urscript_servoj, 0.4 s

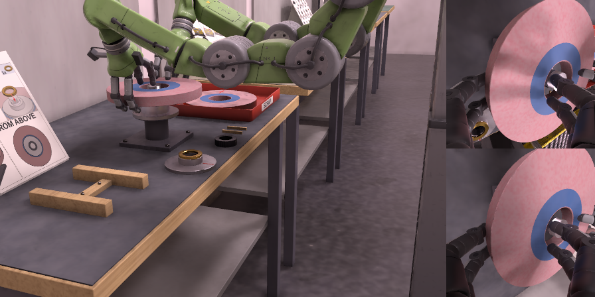R joints 2 24 49 44 156 147 43, 620 -83 150, 2 54 -84, -2 84 54, 80, tips 18 -49 146, 18 48 147, -18 48 147, -18 -49 147. L joints 2 23 52 41 157 145 -136, 622 82 151, 3 -52 -85, -1 -85 52, 80, tips 18 48 147, 18 -48 146, -18 -48 147, -18 48 147. Torso joints 693. Base. Camera -48 1185 439, 35 -88 -33, -93 -37 -2
servoj([0.0392, 0.4118, 0.8561, 0.7736, 2.7312, 2.5577, 0.7558]) # right
rq_move(93) # right
set_thumb([0.018, -0.049, 0.146]) # right
set_index([0.018, 0.048, 0.147]) # right
set_middle([-0.018, 0.048, 0.147]) # right
set_ring([-0.018, -0.049, 0.147]) # right
servoj([0.0301, 0.4092, 0.9015, 0.7173, 2.7323, 2.5261, -2.3651]) # left
rq_move(93) # left
set_thumb([0.018, 0.048, 0.147]) # left
set_index([0.018, -0.048, 0.146]) # left
set_middle([-0.018, -0.048, 0.147]) # left
set_ring([-0.018, 0.048, 0.147]) # left
set_torso([0.693])
set_base([0.000, 0.000, 0.0000])

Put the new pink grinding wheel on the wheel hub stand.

servoj([0.0319, 0.3948, 0.8464, 0.7994, 2.7473, 2.5331, 0.7749]) # right
rq_move(123) # right
set_thumb([0.018, -0.032, 0.146]) # right
set_ring([-0.018, -0.043, 0.147]) # right
servoj([0.0241, 0.3895, 0.8939, 0.7426, 2.7510, 2.5009, -2.3506]) # left
rq_move(123) # left
set_index([0.018, -0.026, 0.145]) # left
set_middle([-0.018, -0.041, 0.147]) # left
set_ring([-0.018, 0.047, 0.147]) # left
set_torso([0.694])
